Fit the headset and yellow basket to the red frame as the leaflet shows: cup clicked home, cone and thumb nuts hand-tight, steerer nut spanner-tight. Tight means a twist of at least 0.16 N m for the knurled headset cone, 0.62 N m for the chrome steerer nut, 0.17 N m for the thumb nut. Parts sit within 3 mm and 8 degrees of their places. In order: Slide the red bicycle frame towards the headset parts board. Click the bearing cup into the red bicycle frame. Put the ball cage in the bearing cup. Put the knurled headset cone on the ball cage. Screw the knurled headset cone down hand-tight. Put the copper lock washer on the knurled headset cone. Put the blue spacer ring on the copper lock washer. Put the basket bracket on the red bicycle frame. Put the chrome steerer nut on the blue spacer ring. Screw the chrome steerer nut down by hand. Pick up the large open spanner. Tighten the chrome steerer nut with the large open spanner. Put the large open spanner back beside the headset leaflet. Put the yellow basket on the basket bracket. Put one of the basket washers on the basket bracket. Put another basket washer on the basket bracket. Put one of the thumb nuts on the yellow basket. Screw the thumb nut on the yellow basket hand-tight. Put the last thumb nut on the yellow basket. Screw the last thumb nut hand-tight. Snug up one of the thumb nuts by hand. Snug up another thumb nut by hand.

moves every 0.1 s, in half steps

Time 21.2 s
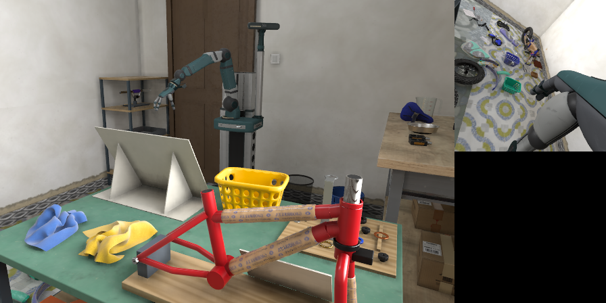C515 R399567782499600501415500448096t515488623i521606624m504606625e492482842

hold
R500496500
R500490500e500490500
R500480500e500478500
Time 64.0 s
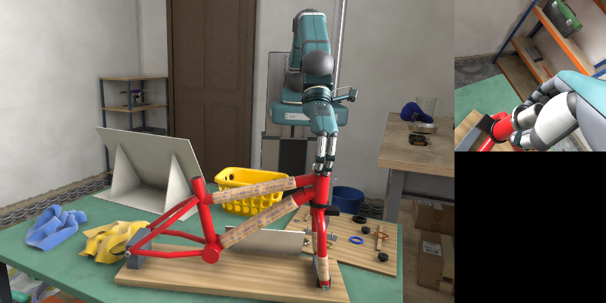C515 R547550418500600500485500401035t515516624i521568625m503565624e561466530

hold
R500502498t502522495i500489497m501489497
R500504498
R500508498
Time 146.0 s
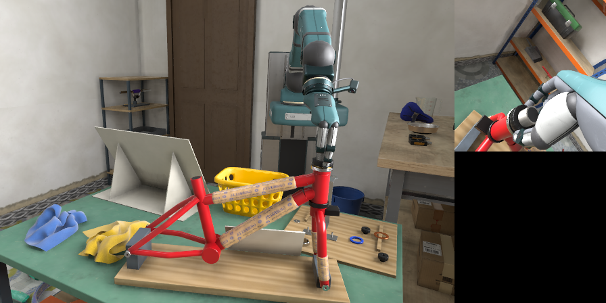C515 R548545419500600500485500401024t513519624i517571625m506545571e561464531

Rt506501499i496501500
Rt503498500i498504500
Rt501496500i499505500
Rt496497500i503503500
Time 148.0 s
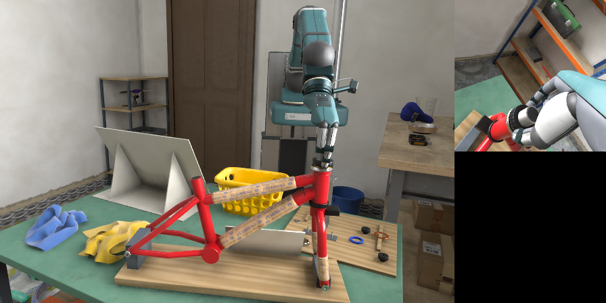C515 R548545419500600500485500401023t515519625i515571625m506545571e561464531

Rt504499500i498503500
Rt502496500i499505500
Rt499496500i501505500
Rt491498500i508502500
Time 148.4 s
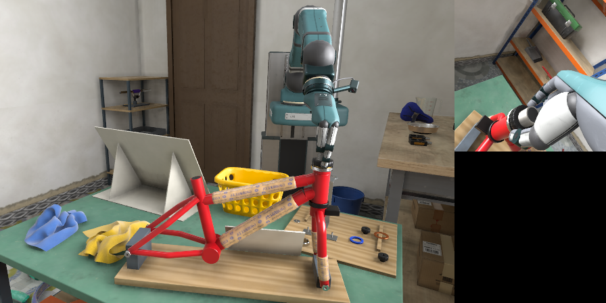C515 R548544419500600500485500401029t517516625i515576625m506545571e561464531

Rt483503500i516497500
Rt479508500i519492500
Rt485510500i514491500
Rt495511499i505490499
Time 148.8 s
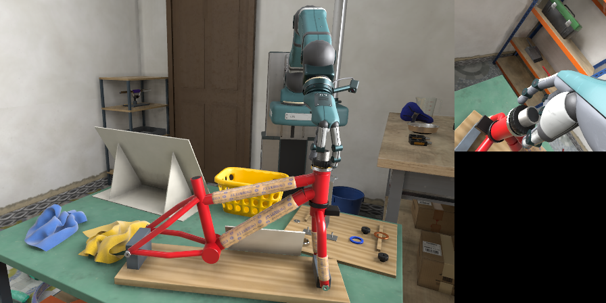C515 R548544419500600500485500401019t495523625i535568625m506545571e561464531

Rt505513499i497489498
Rt509513499i493488497
Rt511508500i494491498
Ri493492498
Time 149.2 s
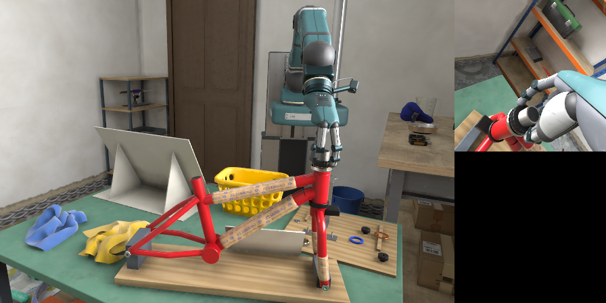C515 R548545419500600500485500401012t497527624i533564625m506545571e561464531

Rt512506500i493493498
R500500500t512507499i491493497
Rt514508498i491493497
Rt515509498i490493497
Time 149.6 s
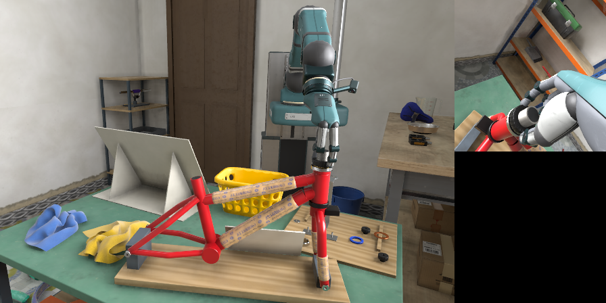C515 R548545419500600500485500401020t504522624i525569625m506545571e561464531

Rt515510497i491491497
Rt514512497i492490497
Rt511513497i495489498
Rt505500500i496502501
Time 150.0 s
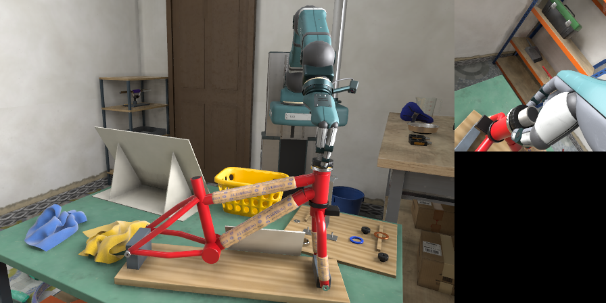C515 R548545419500600500485500401023t516519624i515571625m506545571e561464531

Rt503497500i499505501
Rt501496500i499505500
Rt495497499i505503499
Rt486501500i513499500
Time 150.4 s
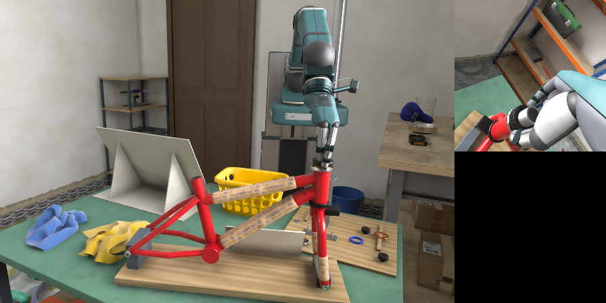C515 R548545419500600500485500401029t515516624i516576625m506545571e561464531

Rt479506500i519494500
Rt481509500i517492500
Rt491510500i509490499
Rt502512500i500489499
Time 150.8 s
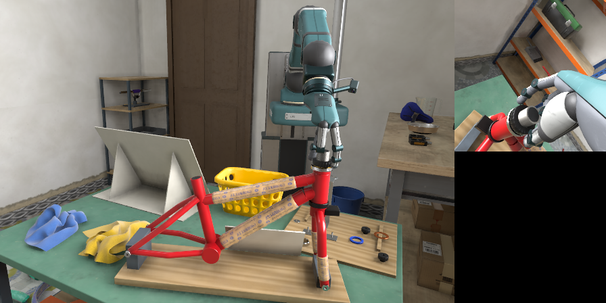C515 R548545419500600500485500401016t495525624i535567625m506545571e561464531

Rt509513500i494487498
Rt511509500i493490498
hold
Rt511508499i493491497
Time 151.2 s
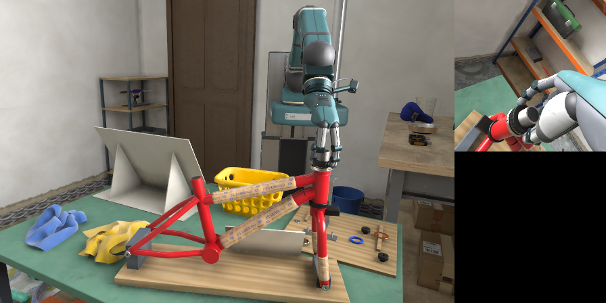C515 R548545419500600500485500401015t498525625i533565625m506545571e561464531

Rt512508499i492492497
Rt513509499i491492497
Rt513509499i490492497
Rt513510498i491491497
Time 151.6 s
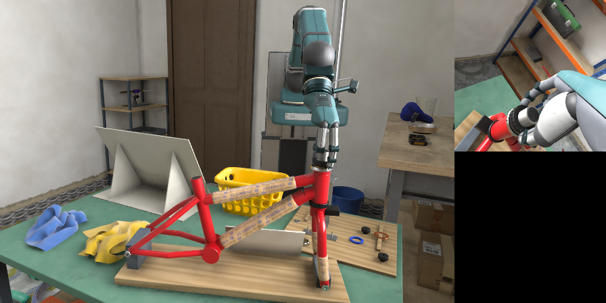C515 R548545419500600500485500401021t505521625i525570625m506545571e561464531

Rt512511498i492490497
Rt511512497i494489497
Rt504500499i496501499
Rt502498499i499503499
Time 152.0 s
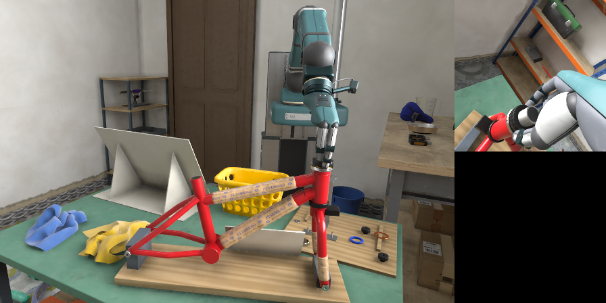C515 R548545419500600500485500401025t512518624i517572625m506545571e561464531

Rt500496500i500505500
Rt498498500i503503500
Rt492500500i509500500
Rt486505500i515495500
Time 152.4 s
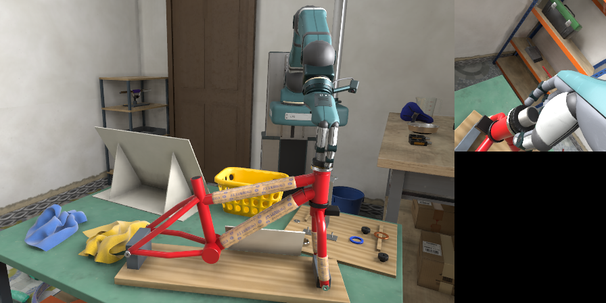C515 R548545419500600500485500401029t508516624i523575625m506545571e561464531

Rt484508500i516492500
Rt489509500i509492500
Rt498511500i501491499
Rt506513500i494488498
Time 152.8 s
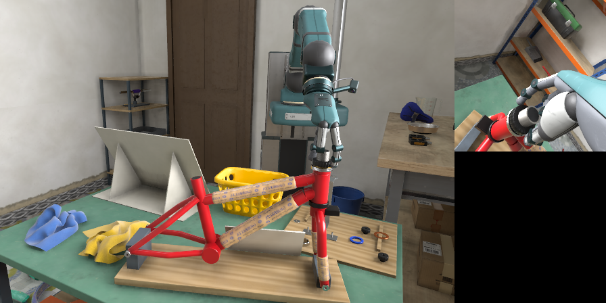C515 R548545419500600500485500401014t495526624i534565624m506545571e561464531

Rt509513499i493488497
Rt510508500i494491498
Rt510507500
Rt510507500
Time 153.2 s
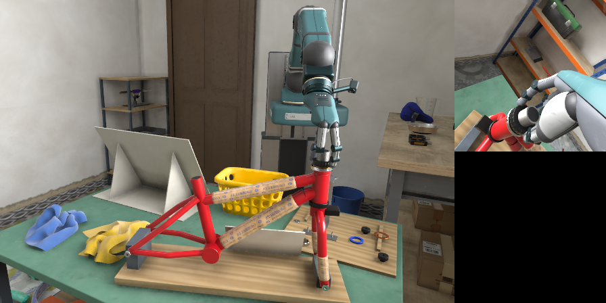C515 R548545419500600500485500401013t498526624i533565625m506545571e561464531

Rt510508500i495492498
Ri494492498
hold
Rt509509499
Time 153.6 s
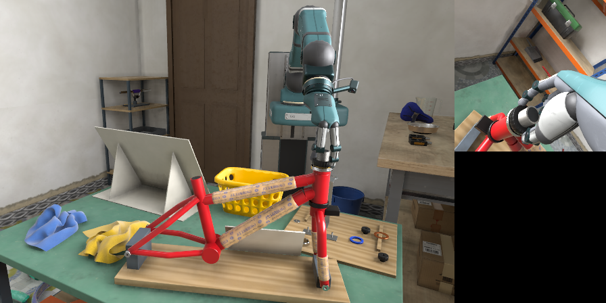C515 R548545419500600500485500401015t499525625i530566625m506545571e561464531

Rt509509499i495492497
hold
Rt505509499i497493497
Rt501502500i501499499
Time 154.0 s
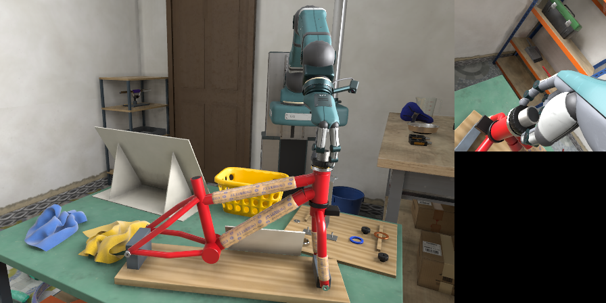C515 R548545419500600500485500401017t500524624i529567624m506545571e561464531

Rt497497500i503504500
Rt499496500i502505500
Rt504494500i497506500
Rt511494500i490506500
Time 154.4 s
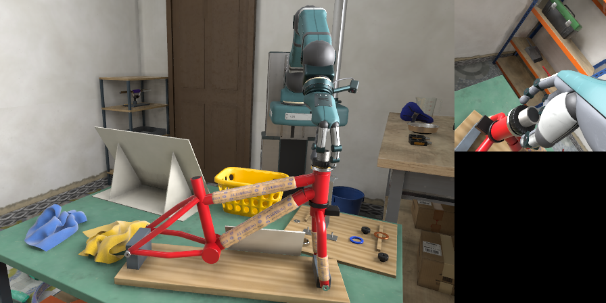C515 R548545419500600500485500401024t501519624i530573624m506545571e561464531

Rt515495500i486505500
Rt499500500i501500500
Rt501500500i498501501m500500501
Rt504500500i494501501m500499504
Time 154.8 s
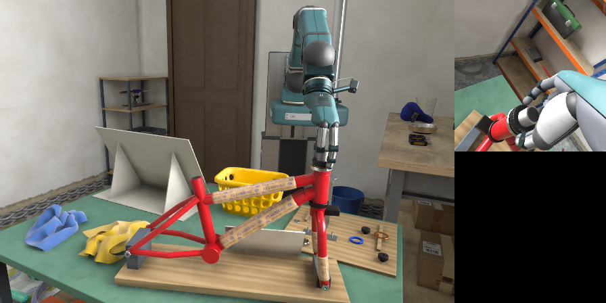C515 R548545419500600500485500401028t507517624i523576625m506544571e561464531

hold
Rt506508500i494498500
Rt502506500i498495500
Ri500495500
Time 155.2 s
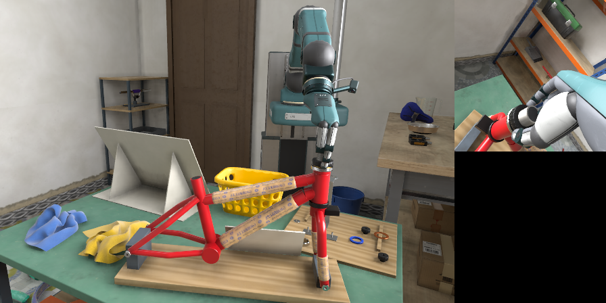C515 R548545419500600500485500401024t514520625i515574626m506543575e561464531

Rt501499500i500494500
Rt501502500i500498500
Rt501508499i501494499m500500499
Rt501514498i501490498m500500497
Rt501516497i501487497
Rm500500497
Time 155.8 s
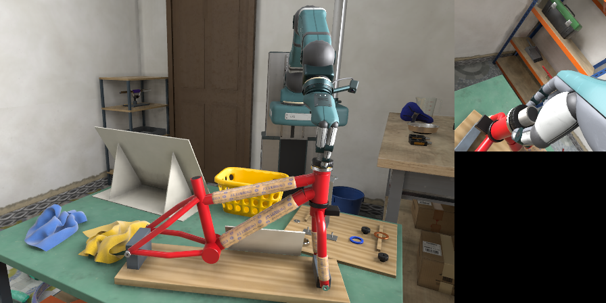C515 R548545419500600500485500401022t514520625i515572625m506544572e561464531

Rt502516497i502486497m500500497
Rm500500497
Rm500500497
hold
Ri501487497m500500497
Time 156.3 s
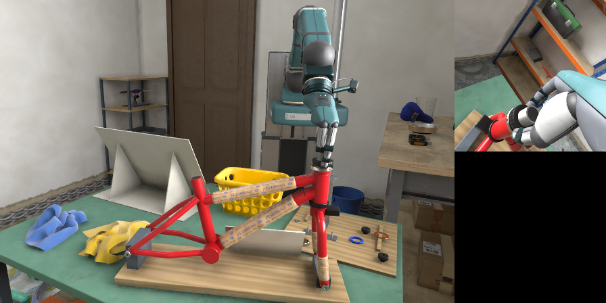C515 R548545419500600500485500401022t515520625i515572625m506544567e561464531

hold
hold
Rm500500497
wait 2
Rm500501499
hold
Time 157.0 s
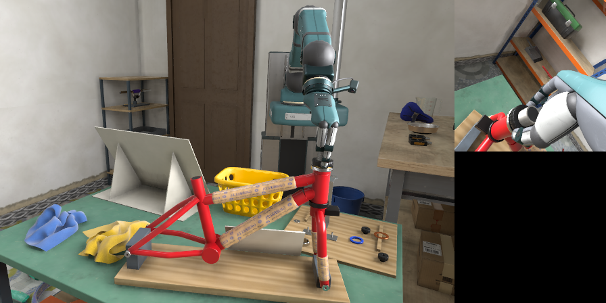C515 R548545419500600500485500401023t514520625i515572625m506545563e561464531

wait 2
Rt501510498i501491498m500500501
Rt500497500i500503500m500500502
Rt499495500i501505500m500499503
Rt493497500i507503500
Rt486502500i514499500m500500503
Rt482507500i518493500
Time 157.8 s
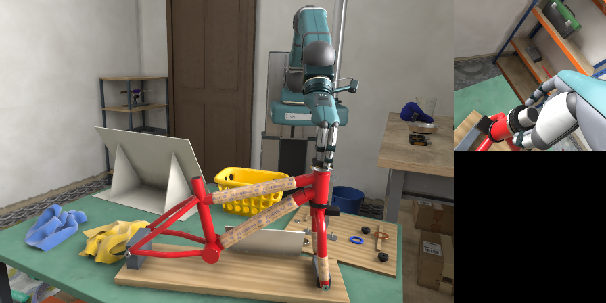C515 R548544419500600500485500401028t508517625i522575625m506544566e561464531

Rt485509499i514491500m500500502
Rt494511500i505490500
Rt504514500i496488498m500500501
Rt511515500i492485496m500500501
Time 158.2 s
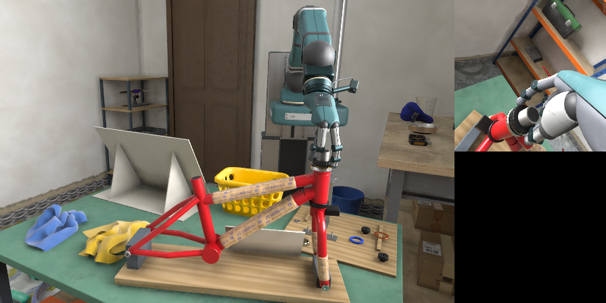C515 R548545419500600500485500401012t495527625i534564626m506544568e561464531

Rt513510501i493489497
Rt513509500i493489497m500500501
Rt513509500i492490497
Rt514509499i491490496
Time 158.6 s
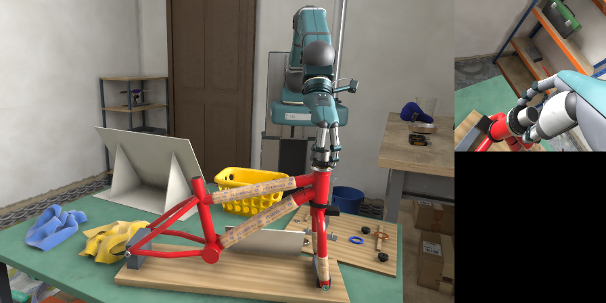C515 R548545419500600500485500401014t499526625i531565626m506544569e561464531

Rt515510498i490490496
Rt516511497i490489496
Rt516513497i491488496
Rt515514497i492487496
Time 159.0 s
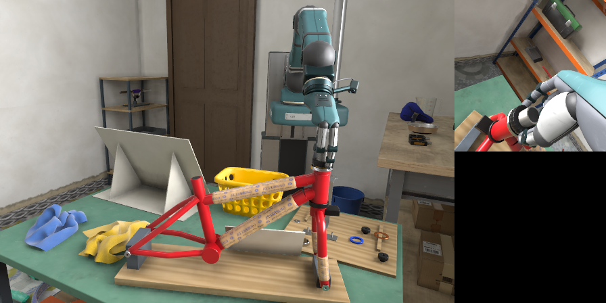C515 R548545419500600500485500401020t505521625i522569626m506544569e561464531

Rt515516497i495487497
Rt509500500i495502500
Rt508497500i497505500m500500501
Rt506496500i498505500
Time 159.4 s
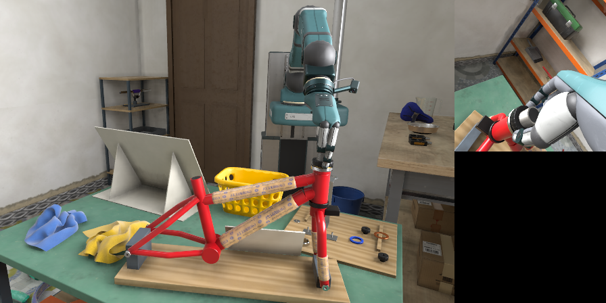C515 R548545419500600500485500401025t514518625i515573626m506544570e561464531

Rt498497500i503503500
Rt488500500i511500500
Rt481505500i518495500
Rt481509499i518492500
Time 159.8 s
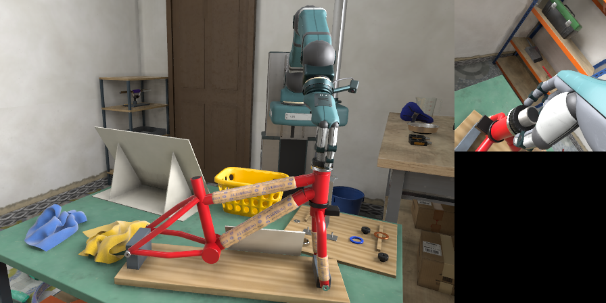C515 R548545419500600500485500401027t505517625i524575626m506544570e561464531

Rt489510499i510491499
Rt500513500i500488498
Rt508515500i493485497
Rt511515500i492486497
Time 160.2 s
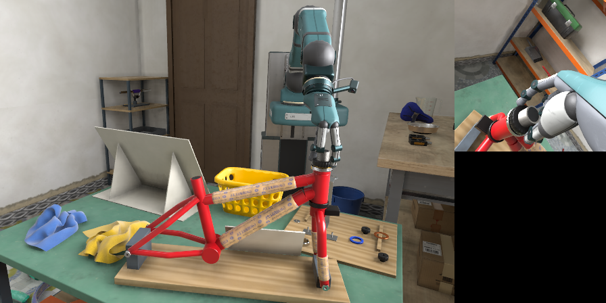C515 R548545419500600500485500401011t496528625i533564625m506544570e561464531

Rt513509500i493489497
Rt513509500i492490497
Rt514509499i491490496
Rt516509499i491491496
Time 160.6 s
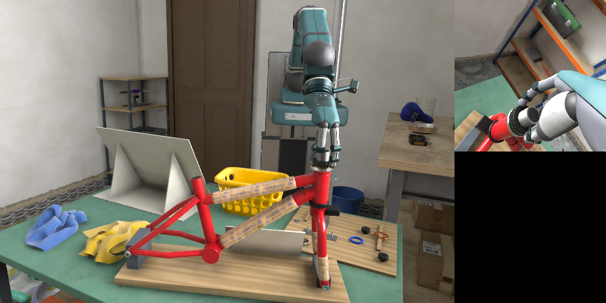C515 R548545419500600500485500401013t496527624i530565625m506544570e561464531

Rt518509498i490491496
Rt520510499i491490497
Rt520512498i491489497
Rt520514498i493488497
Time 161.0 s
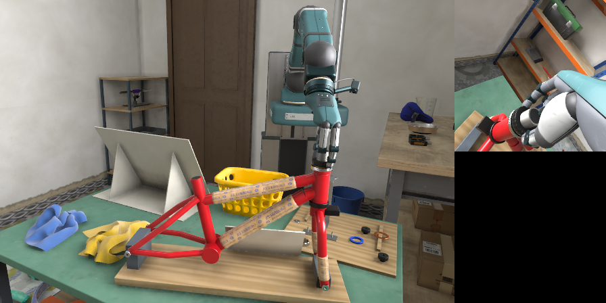C515 R549545419500600500486500401019t500523624i521569625m506544570e561464531

hold
Rt517497501i495504500
Rt516495501i497506500
Rt510495501i500506500
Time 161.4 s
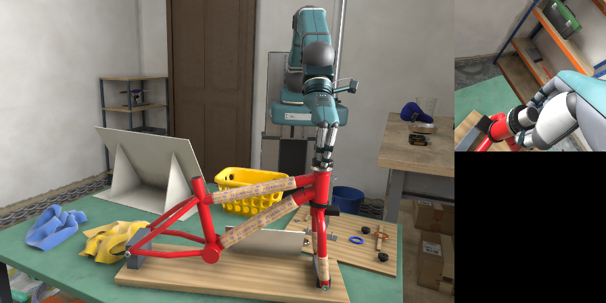C515 R548545419500600500485500401026t513518625i514573626m506544570e561464531

Rt495499500i508502500
Rt484503500i516497500
Rt479508500i519492500
Rt485509499i514491499
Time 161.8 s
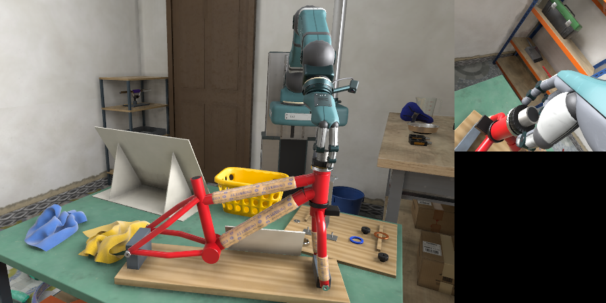C515 R548545419500600500485500401025t501519625i529573626m506544570e561464531

Rt496512500i504489499
Rt506514501i495487498
Rt511516500i492485497
Rt512510500i492489497
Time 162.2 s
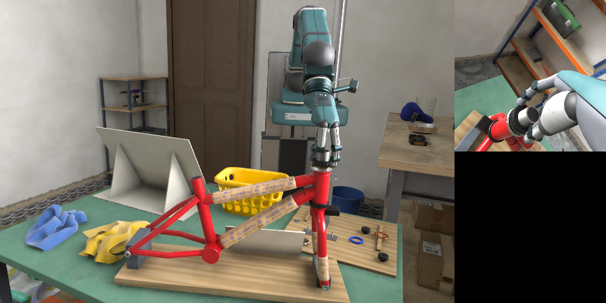C515 R548544419500600500485500401012t496527625i533564625m506544570e561464531

Rt512510500
Rt513509499i491490496
Rt515510499i491490496
Rt517510498i490491496
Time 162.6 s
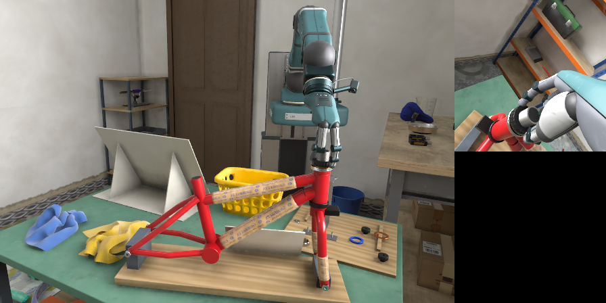C515 R548545419500600500485500401014t498526624i529566625m506544570e561464531

Rt518510498i490490496
Rt519511498i490489497
Rt520513498i492488497
hold
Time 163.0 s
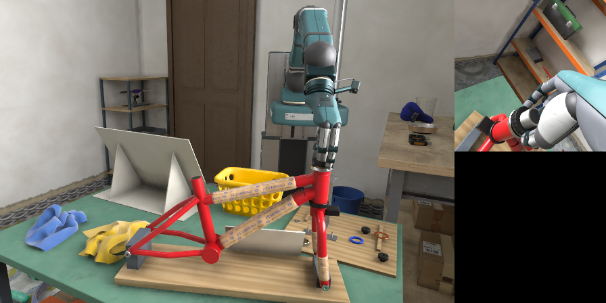C515 R549545419500600500486500401020t501521623i519570626m506544570e561464531

Rt516512499i497489497
Rt513504500i498497499
Rt511496501i498505500
R500500502t511495501i498506500
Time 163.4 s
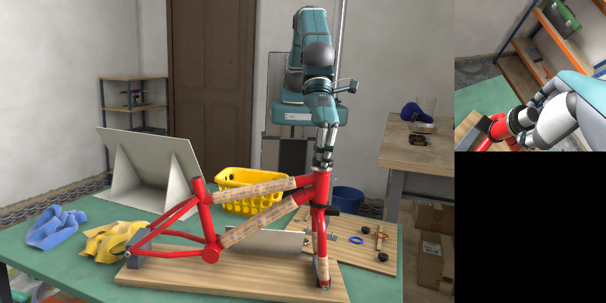C515 R548545419500600500485500401024t509519624i515572625m506544570e561464531

R500500500
R496500499t501498500i500502500
Rt499499500i501500500
Rt499500500i501500500
